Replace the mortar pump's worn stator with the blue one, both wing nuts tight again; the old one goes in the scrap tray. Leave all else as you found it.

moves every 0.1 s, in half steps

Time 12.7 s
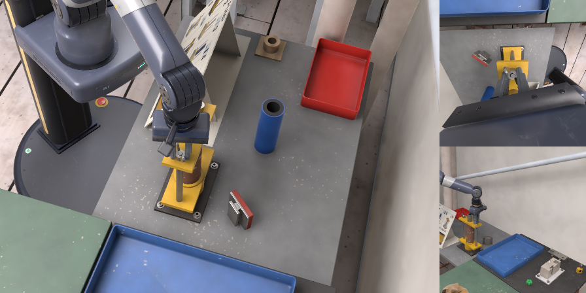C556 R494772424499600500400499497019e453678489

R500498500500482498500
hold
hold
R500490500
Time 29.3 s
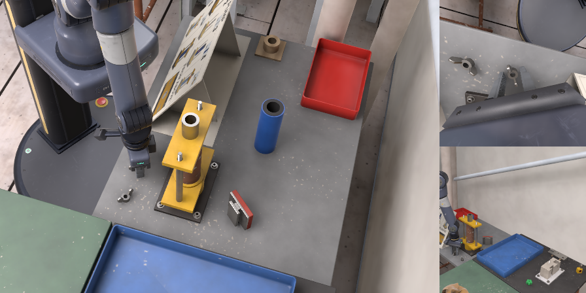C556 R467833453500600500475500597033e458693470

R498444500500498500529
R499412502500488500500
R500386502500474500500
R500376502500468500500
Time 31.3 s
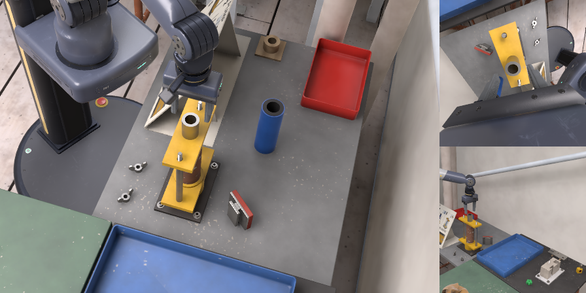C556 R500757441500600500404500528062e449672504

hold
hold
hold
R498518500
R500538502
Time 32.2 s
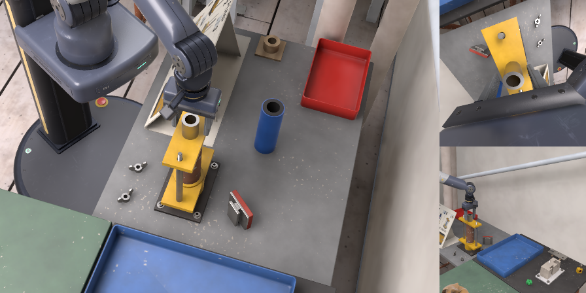C556 R500771441500600500404500528062e451674500

R498520500
R498506500
hold
R498500500500500500460
R498498500500500500460
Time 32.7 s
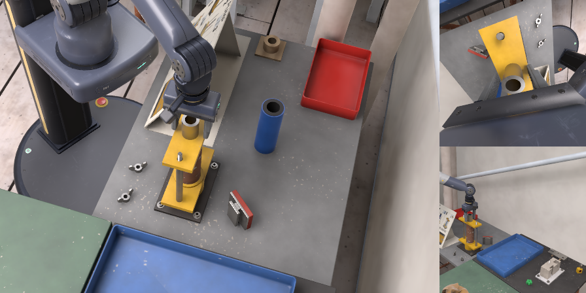C556 R500772441500600500404500528061e452674499

R498498500500500500460
R498498500500500500460
R498500500500500500460
R500500500500500500490
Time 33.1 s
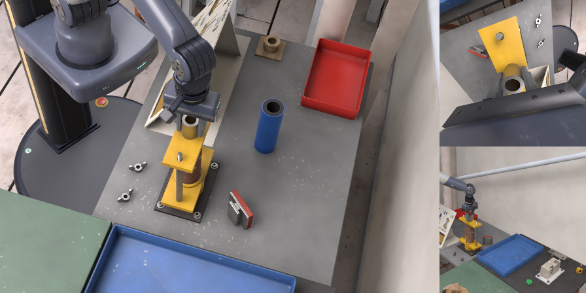C556 R500772441500600500404500528038e452674499

R500500500500500500490
R500500500500500500490
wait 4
R500478500
R500456500
R500436500
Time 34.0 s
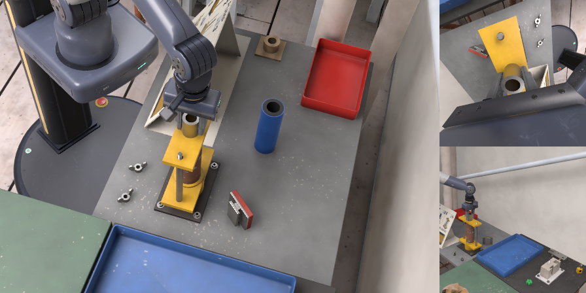C556 R500769441500600500404500528038e451674500

R504426501
R529444499
R559472496
R595504493
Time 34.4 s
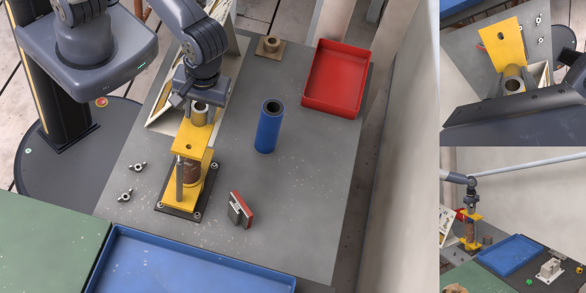C556 R506760441500600500404500528038e453674501

R617524489
R630534490
R628538491
R622548492
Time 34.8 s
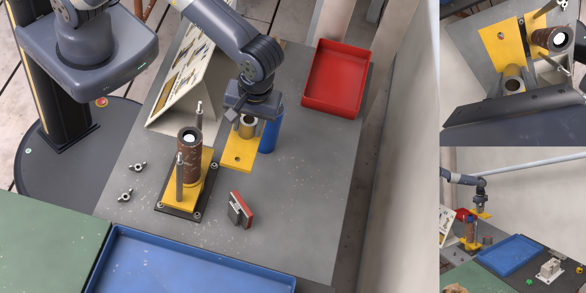C556 R534768439500600500404500528038e471685491

R614562492
R599582492
R581598492
R557610496
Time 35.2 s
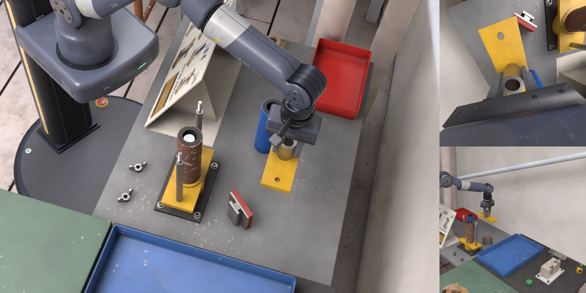C556 R556788437500600500404500528038e489704484

R536618497
R516624498500500500500
R503618497
R496594499
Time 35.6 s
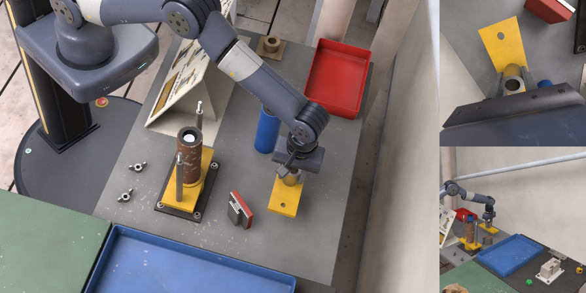C556 R562816437500600500404500528038e498721480

R496562499
R496534499
R496518499
R498510499
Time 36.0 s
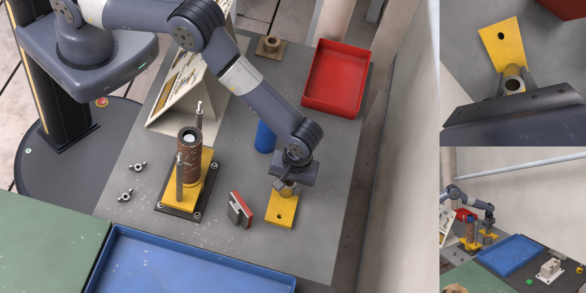C556 R561828437500600500404500528038e500727478

R498508500
R498500500
R496498501
hold
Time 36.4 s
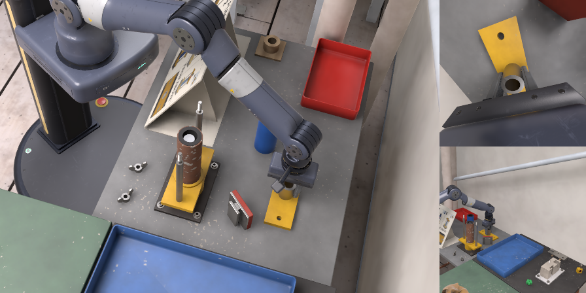C556 R561830437500600500404500528038e500728478

hold
R498490500500500500500
hold
hold
hold
R498490500
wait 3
R498498500500500500512
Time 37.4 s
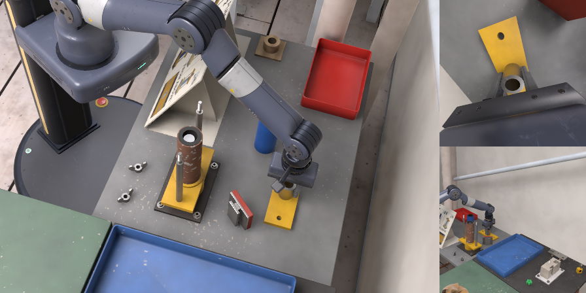C556 R561830437500600500404500528038e500728478

hold
hold
hold
R496496501
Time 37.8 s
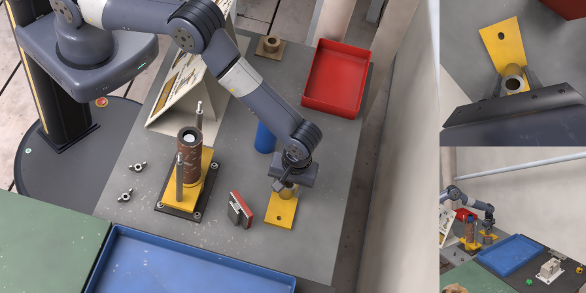C556 R561829437500600500404500528050e500728478

R496474501
R496446501
R496416501
R494392500500500502532
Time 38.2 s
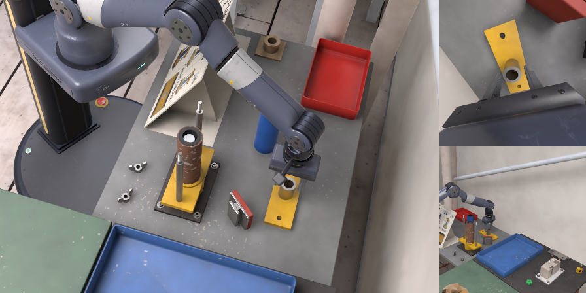C556 R561819437500600500404500528050e498722480

R485378500
R472378503500500500500
R451382504
R434394506
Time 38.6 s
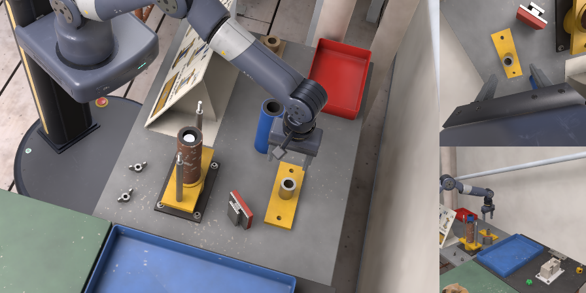C556 R555793437500600500404500528077e490705484

R415408507
R399422509
R387438510
R381452511
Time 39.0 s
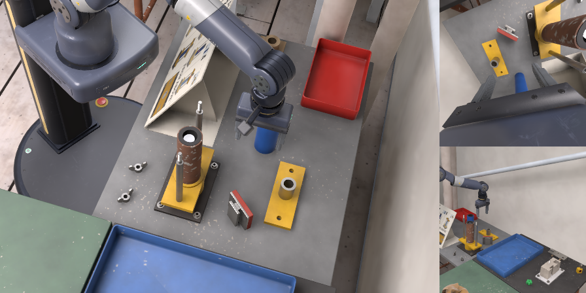C556 R535775439501600500404501528082e473687490

R379460510
R379464510
R385472510
R399486509
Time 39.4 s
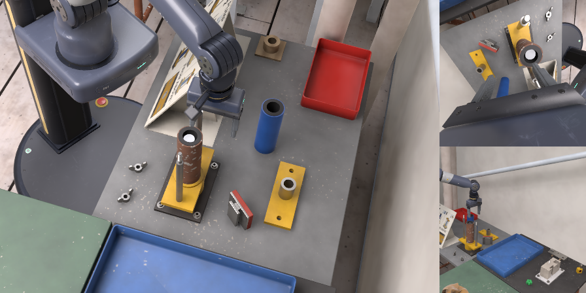C556 R509768441501600500404501528082e456676498

R431514505
R468534502
R490526500
hold
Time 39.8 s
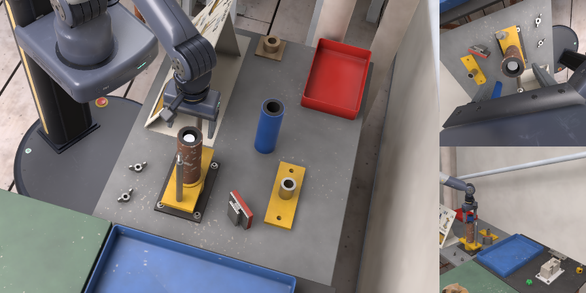C556 R500772441500600500404500528082e452674500

R498500500
hold
R498504500500500500494
R500524500
R500544500
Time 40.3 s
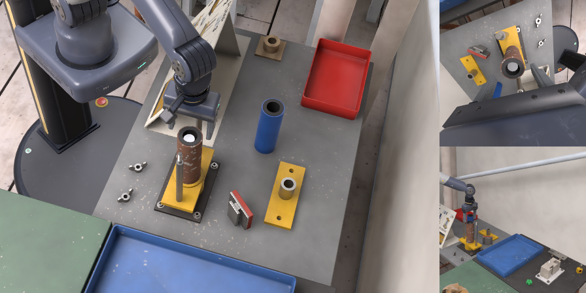C556 R500774441500600500404500528076e453675499

R498556500
R498560500
R498556500
R498544500
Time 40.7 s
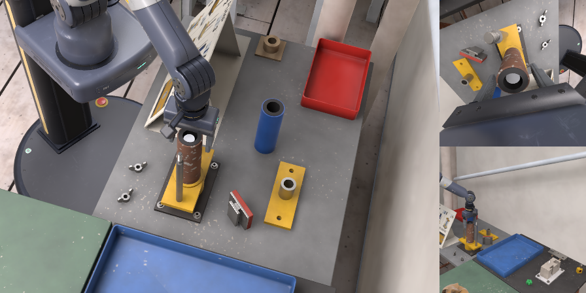C556 R500787441500600500404500528076e457678494

R498522500
R498506500
hold
R498498500500500500460
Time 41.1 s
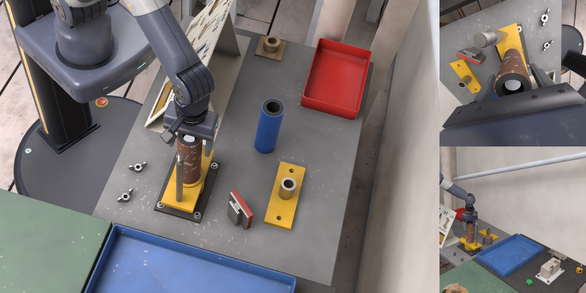C556 R500790441500600500404500528076e458679493

R500498500500500500460
R500498500500500500460
R498498500500500500460
R498498500500500500460
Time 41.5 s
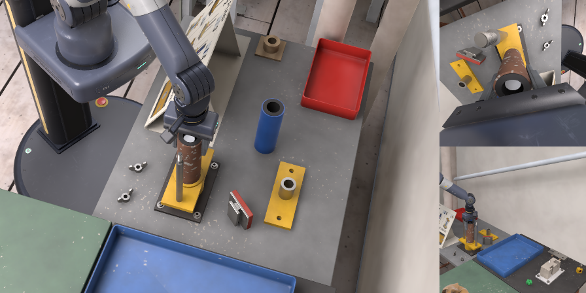C556 R500790441500600500404500528058e458679493

R498498500500500500490
R498498500500500500490
R498498500500500500490
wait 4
R500488500
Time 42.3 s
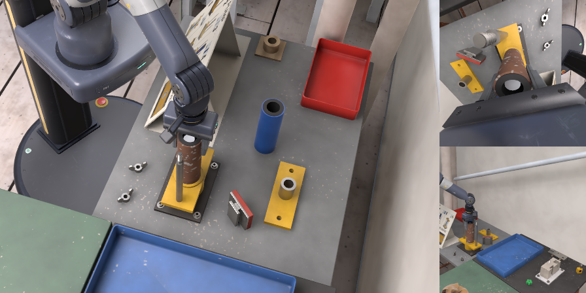C556 R500790441500600500404500528058e457678493

R500474500
R500456500
R498440500
R498408500
